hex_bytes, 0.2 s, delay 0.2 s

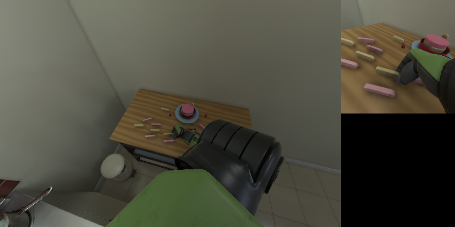R 18 787 370, -40 91 0, -1 0 100, 5, tips 15 33 125, 16 63 126, 6 44 68, -10 41 60. Base. Camera 1689, 0 82 58, 100 0 0

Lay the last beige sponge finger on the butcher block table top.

73B9CF6767937D18A8DA98008008008008008008017FF813801801813800800800
